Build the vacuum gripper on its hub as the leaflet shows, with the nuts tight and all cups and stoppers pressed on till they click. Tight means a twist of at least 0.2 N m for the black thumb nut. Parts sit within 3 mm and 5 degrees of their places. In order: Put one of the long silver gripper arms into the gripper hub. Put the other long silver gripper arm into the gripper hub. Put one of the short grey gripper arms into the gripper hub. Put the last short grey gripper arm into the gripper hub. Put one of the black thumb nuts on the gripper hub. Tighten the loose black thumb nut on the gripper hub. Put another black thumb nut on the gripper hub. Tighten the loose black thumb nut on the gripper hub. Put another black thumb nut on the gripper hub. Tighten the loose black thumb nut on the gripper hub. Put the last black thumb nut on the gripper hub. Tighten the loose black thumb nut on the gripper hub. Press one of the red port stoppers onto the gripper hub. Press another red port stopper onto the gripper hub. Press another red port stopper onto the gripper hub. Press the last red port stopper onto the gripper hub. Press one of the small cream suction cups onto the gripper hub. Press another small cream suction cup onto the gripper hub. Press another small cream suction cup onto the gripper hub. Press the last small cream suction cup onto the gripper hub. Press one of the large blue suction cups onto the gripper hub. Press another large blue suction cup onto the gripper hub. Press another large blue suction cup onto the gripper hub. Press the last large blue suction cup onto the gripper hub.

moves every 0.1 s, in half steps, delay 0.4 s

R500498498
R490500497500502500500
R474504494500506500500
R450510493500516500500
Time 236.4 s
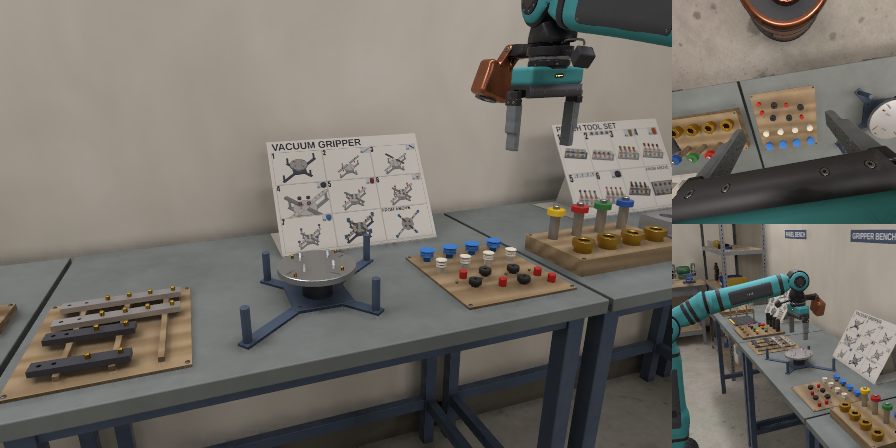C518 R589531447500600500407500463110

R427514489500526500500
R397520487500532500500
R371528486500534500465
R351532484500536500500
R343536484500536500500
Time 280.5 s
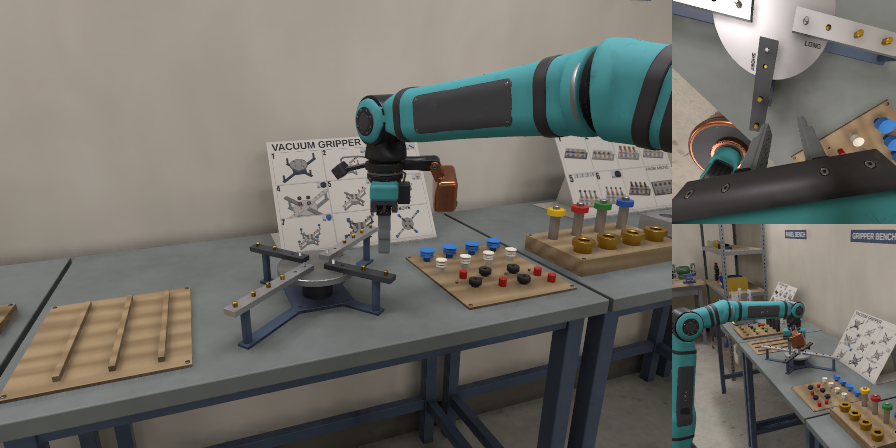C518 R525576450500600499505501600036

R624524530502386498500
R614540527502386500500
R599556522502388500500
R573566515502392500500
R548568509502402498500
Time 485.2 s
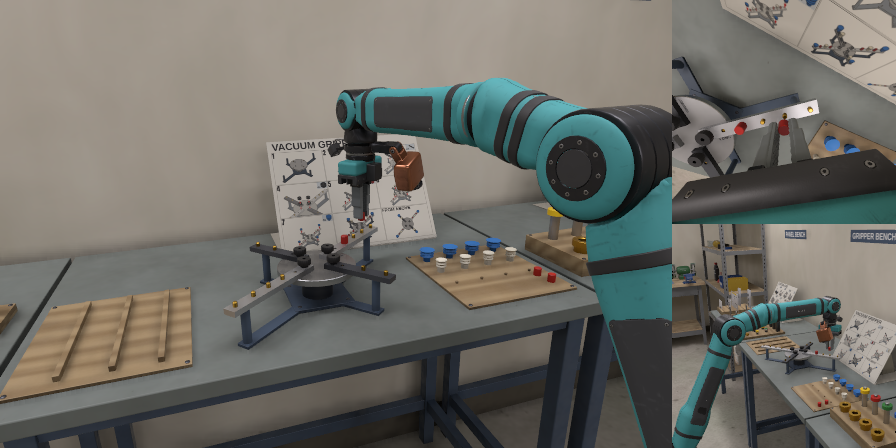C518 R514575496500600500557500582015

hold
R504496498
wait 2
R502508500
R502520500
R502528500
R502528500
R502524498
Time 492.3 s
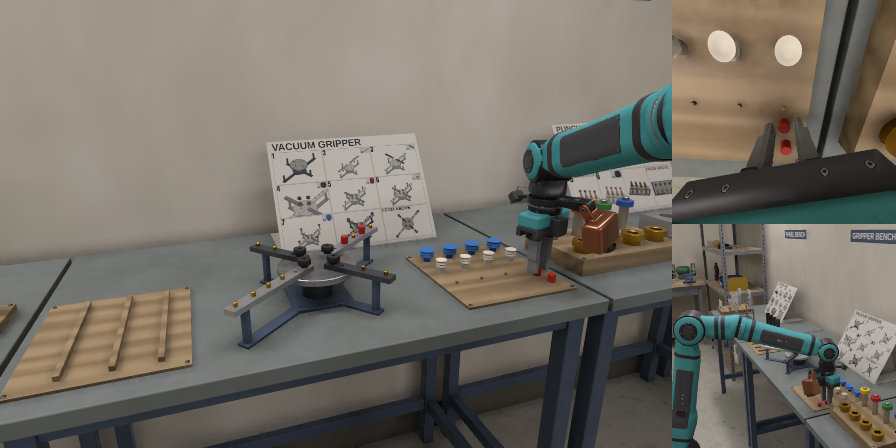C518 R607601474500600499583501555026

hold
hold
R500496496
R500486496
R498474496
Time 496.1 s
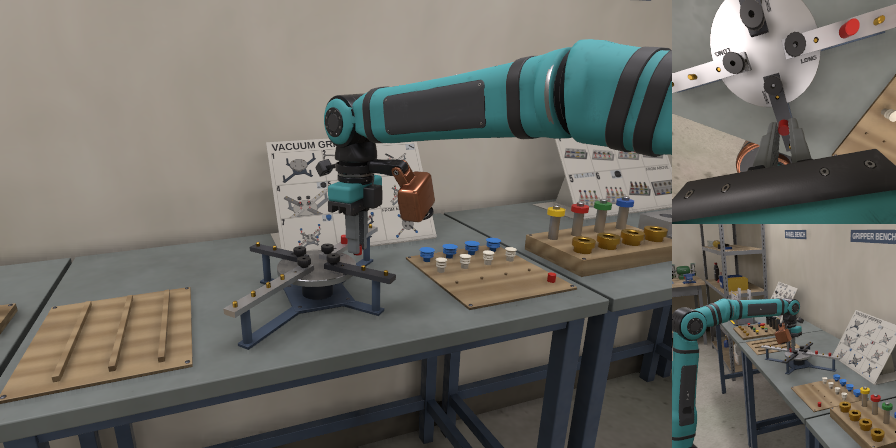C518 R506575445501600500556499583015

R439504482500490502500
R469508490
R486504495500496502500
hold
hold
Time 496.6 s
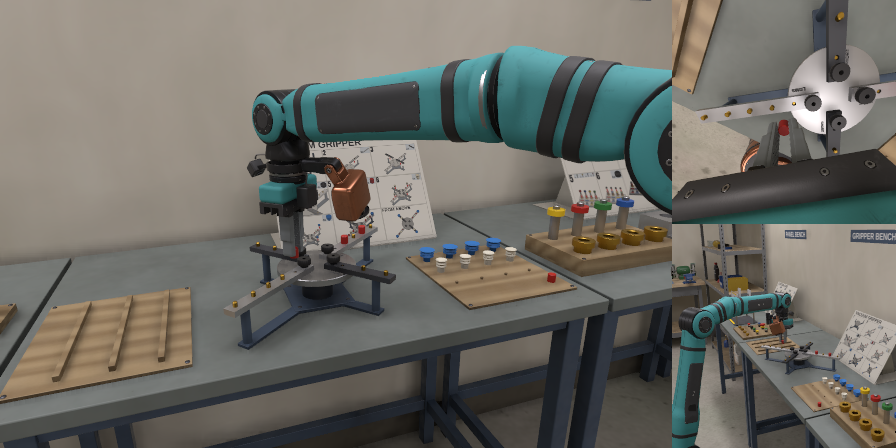C518 R479573437501600500546500589015

hold
hold
hold
hold
R506498500
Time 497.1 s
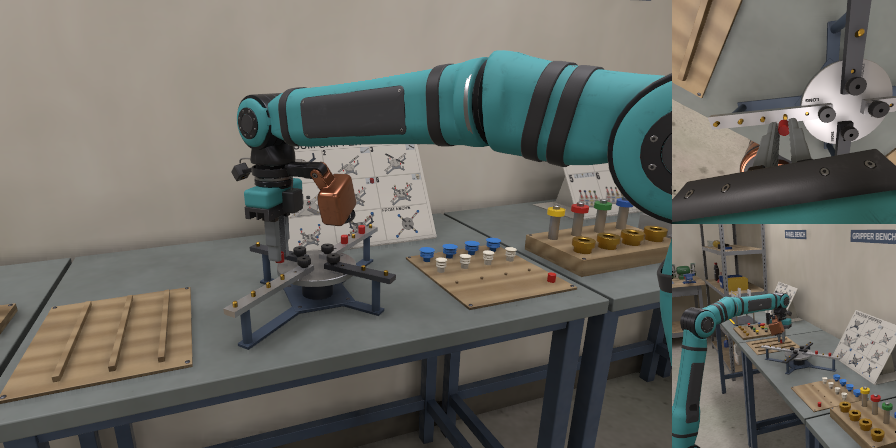C518 R475574436500600500544500590015

hold
hold
R504496498
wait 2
R504510498
R506522498
R506528498
R504528498
R502524498
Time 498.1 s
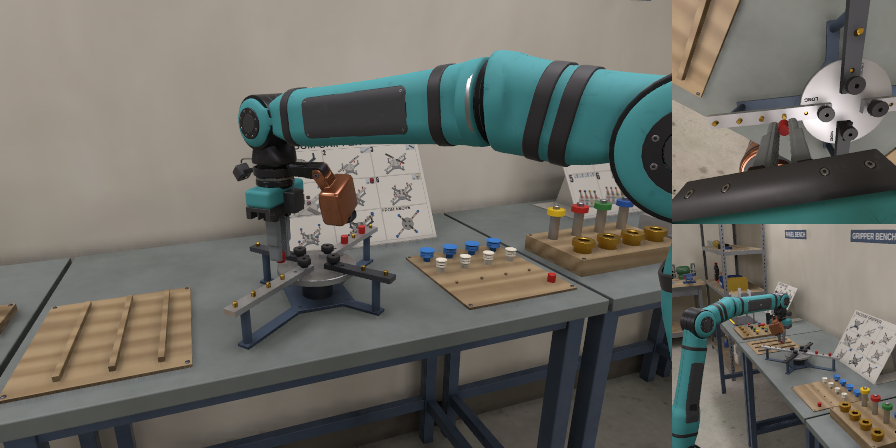C518 R475574436500600500544500590015

R502522498
R502522498
R502522498
hold
hold
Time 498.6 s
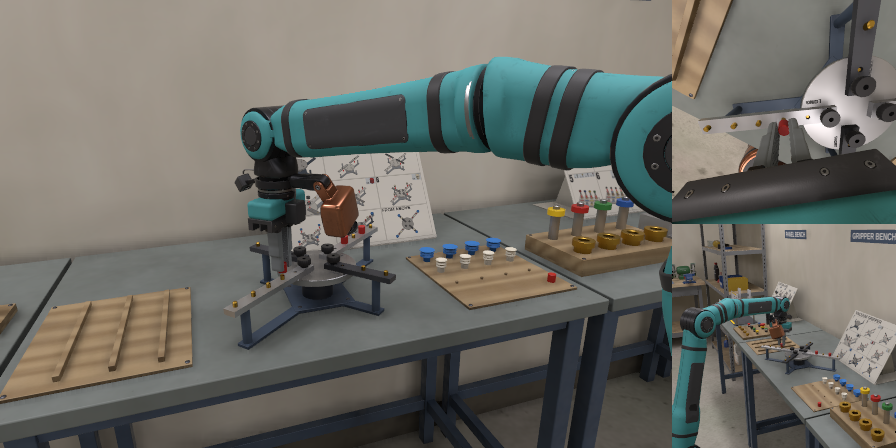C518 R476580436500600500544500590015

R504506498
hold
hold
R504500498
R504496498
R504494498
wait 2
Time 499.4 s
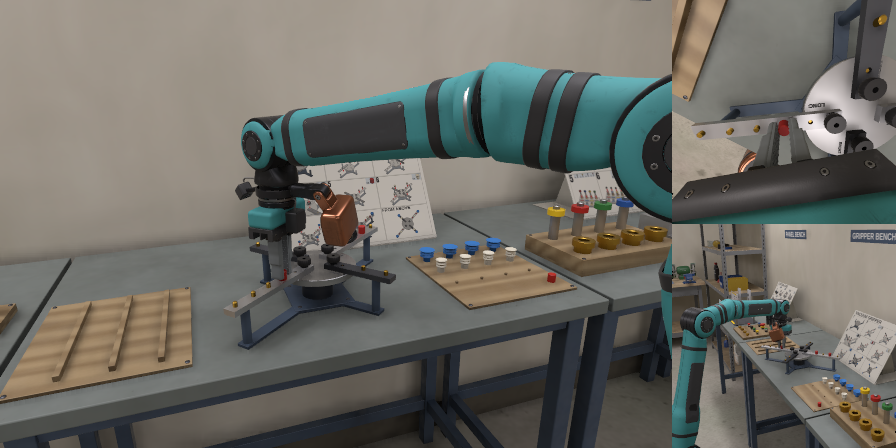C518 R476583436500600500544500590015

R504494498500500500514
R504494498500500500512
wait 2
R502494498
R502480498
R504464498
R518446503500502500500
R538438506500504500500
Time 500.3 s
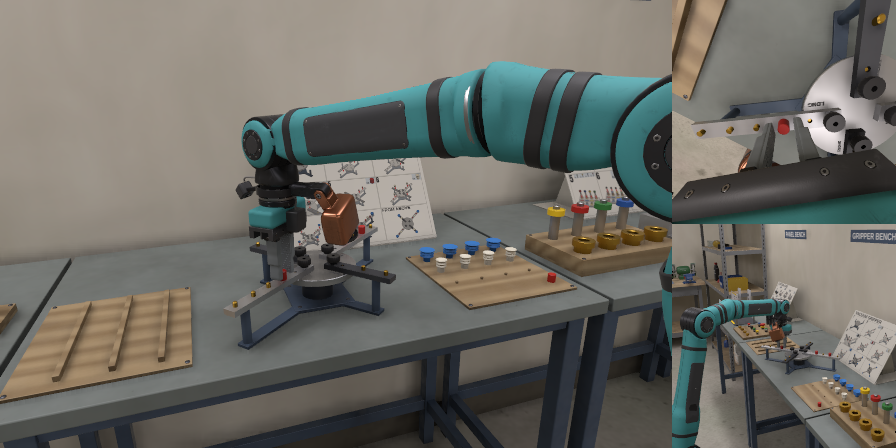C518 R476582436500600500544500590027

R579448515500510500500
R619462522500514500500
R649480528500516500500
R660488530500516500500
R662494530500516500500
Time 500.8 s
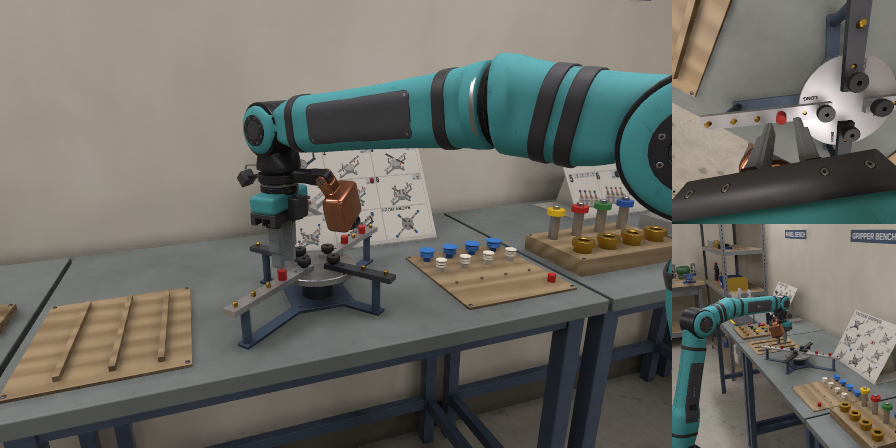C518 R478576436500600500544500590027

R664496531500518498500
R666498531500518498500
R666498531500518498500
R666498531500516498500
R666498531500516498500
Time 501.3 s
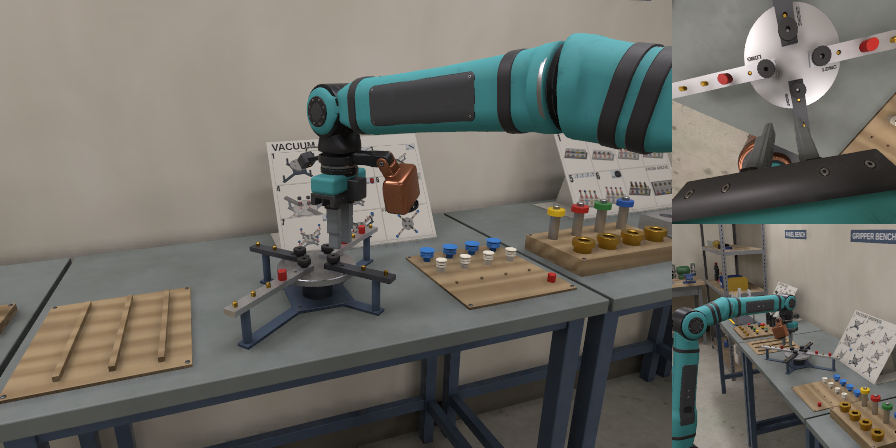C518 R505571443499600500553501584027

R666498533502518498500
R664498533502518498500
R664498531500518498500
R664498531500518498500
R666502531500518498500
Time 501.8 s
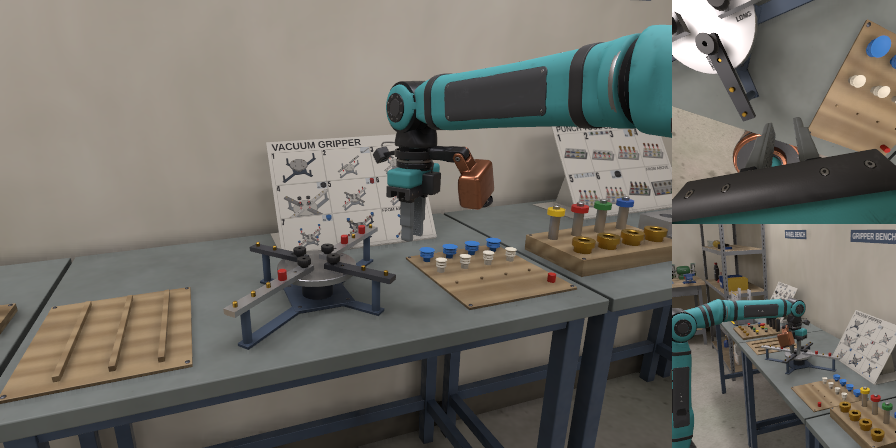C518 R539571450499600499563501578027

R666506533500518498500
R664516533500516498500
R658530530500516498500
R647552527500516498500
R629572524500518498500
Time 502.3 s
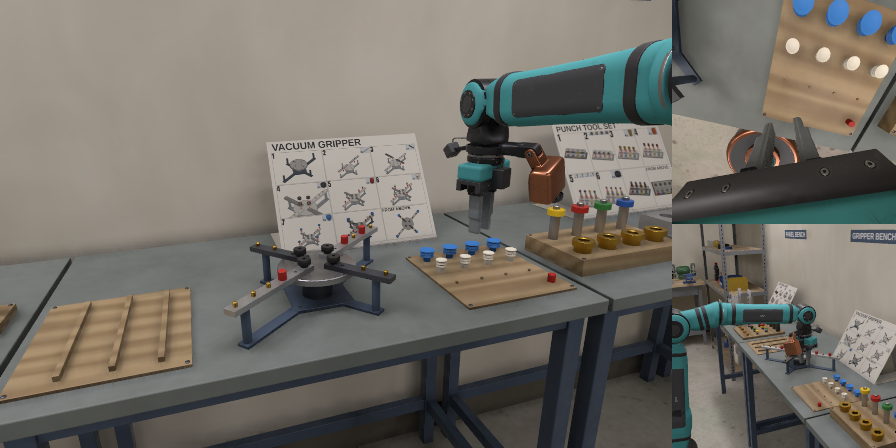C518 R572571457499600500573501569027

R597584518500516496500
R563586512502516496500
R534574504502512498500
R514558501
R504534498500504498500
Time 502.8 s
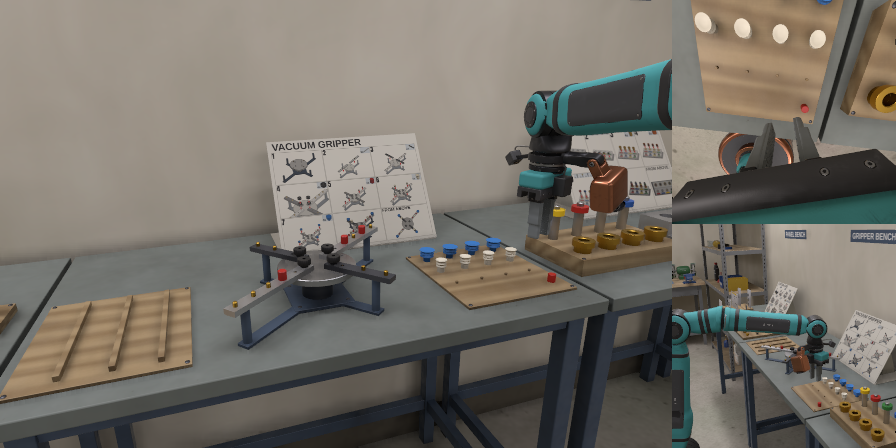C518 R603578464499600499580501560027

R500516498
hold
hold
hold
hold
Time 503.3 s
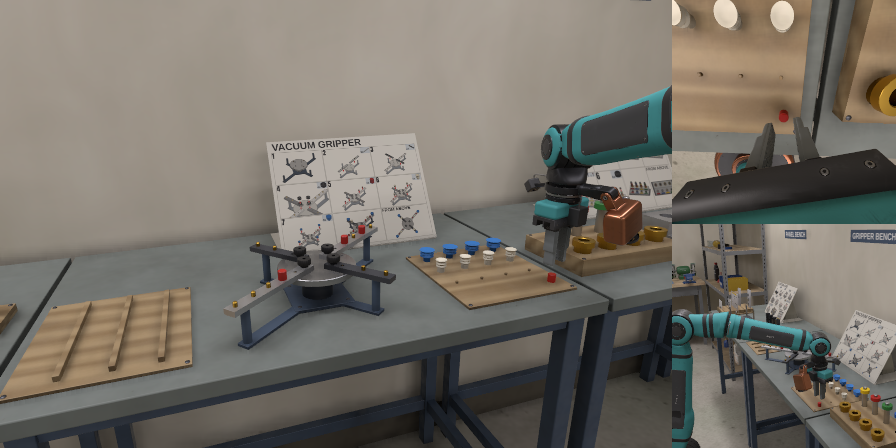C518 R611593466499600500584501554027

hold
R496496498
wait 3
R498498498
hold
hold
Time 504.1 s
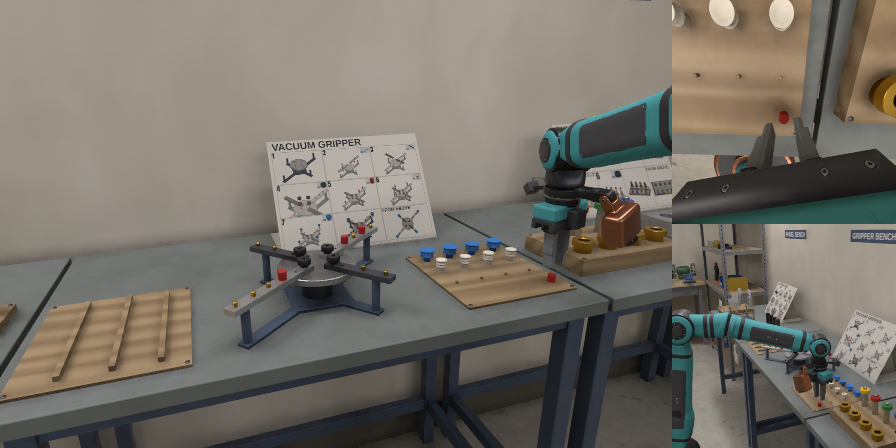C518 R611593466500600500585500553027

R500512498
R500526498
R500536498
R500534498
R498526496
R498516498
R498508498
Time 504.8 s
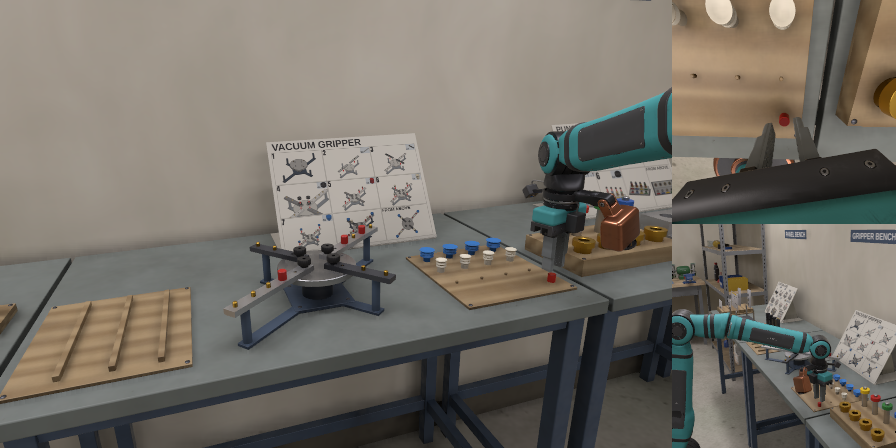C518 R611596466500600500585500553027

hold
hold
R500498496500500502473
hold
hold
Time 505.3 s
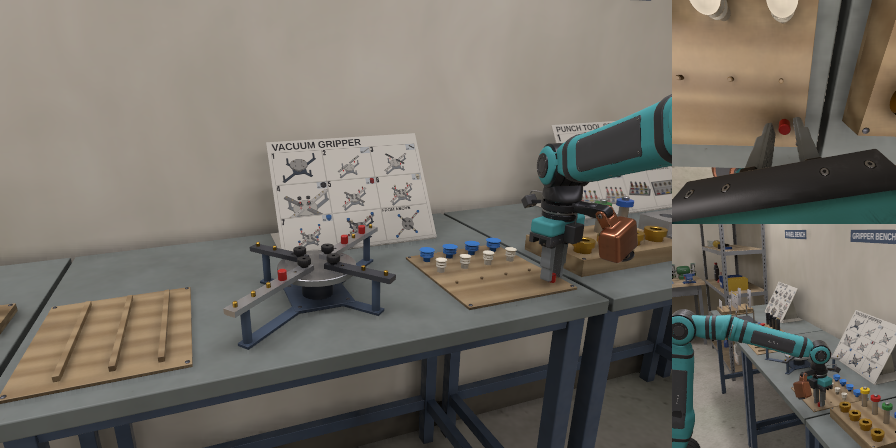C518 R611601466500600500585500553027

hold
R498496498
R498488498
R498476498
R500458498
R500448498
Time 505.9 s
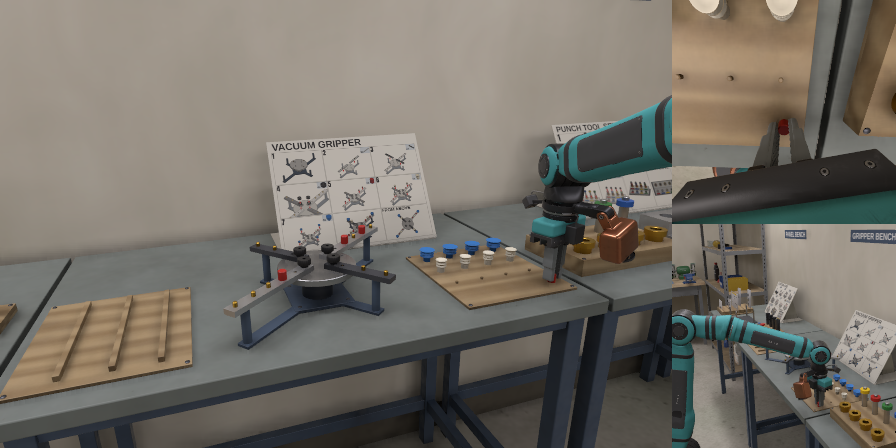C518 R611601466499600500585501553015

R500456498
hold
hold
hold
hold
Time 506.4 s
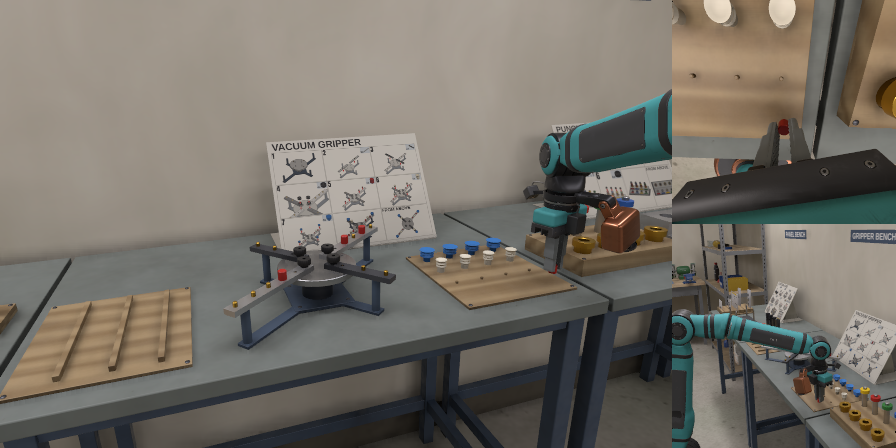C518 R611596466499600500585501553015

R490486495
R478474493502496500500
R453464485502490498500
R427462477500486500500
R394464467500482500500
R370466460500482500500
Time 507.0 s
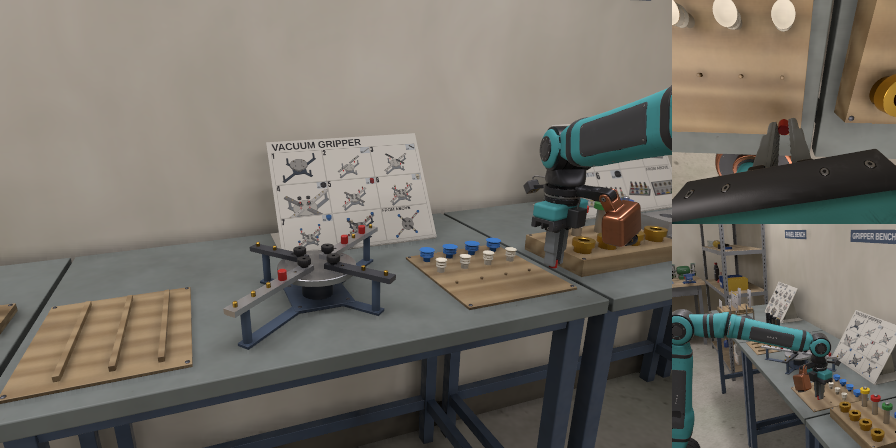C518 R610592465499600500585501553015

R353470454500480500500
R347474452500482502500
R345480452500482502500
R343480450500482502500
R343482450500480502500
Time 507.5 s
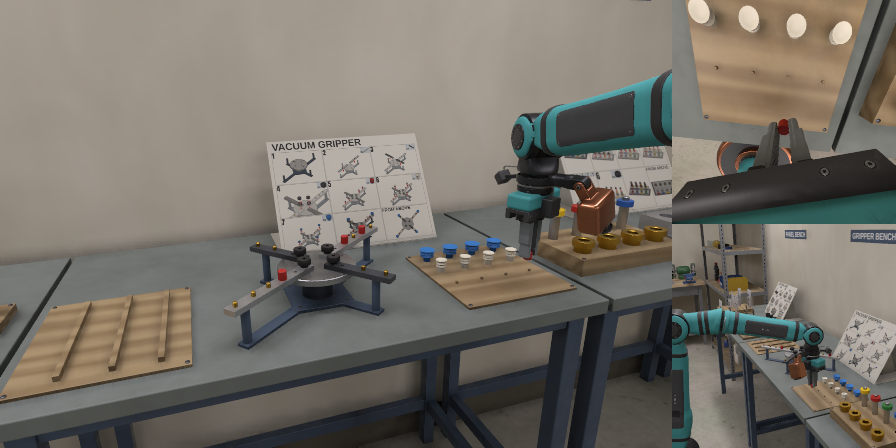C518 R592585460501600500579499562015

R343482452500480502500
R343484452500480502500
R343484452498480502500
R343482452498482502500
R343482452500482502500
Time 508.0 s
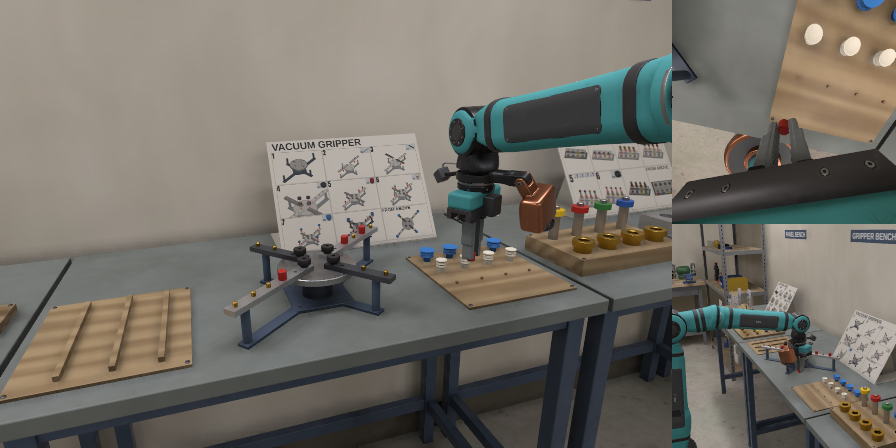C518 R564582451501600501571499571015

R343482452500482502500
R343484452500480502500
R343484452498480502500
R345482452500480502500
R343484452500482502500
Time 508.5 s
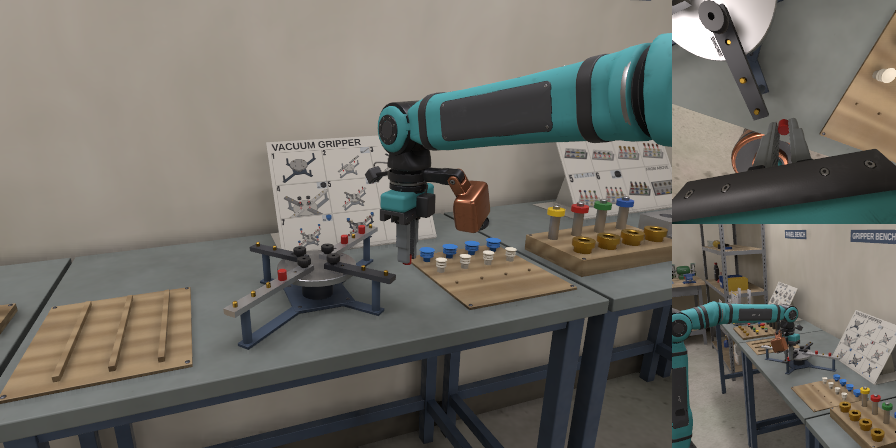C518 R529578440501600500560499580015

R345482452500482502500
R347484452498482502500
R355486455498480502500
R370490460500482502500
R392492467500484502500
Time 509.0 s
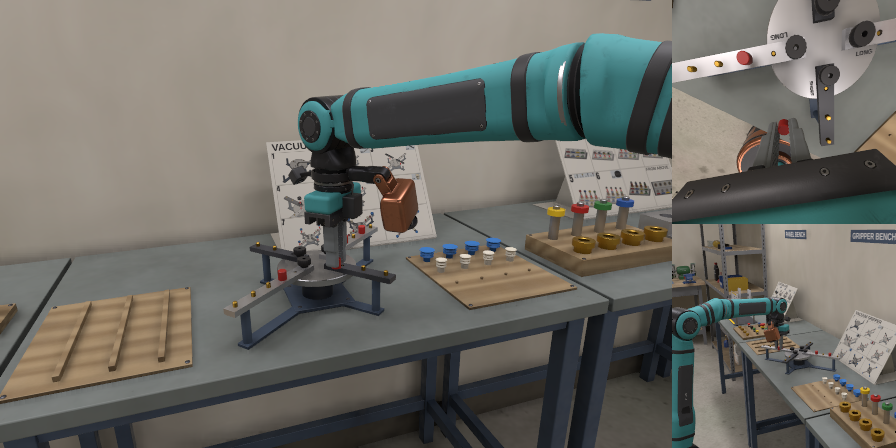C518 R497575430501600501548499588015

R423500477500488502500
R453508485500490502500
R478508493
hold
hold
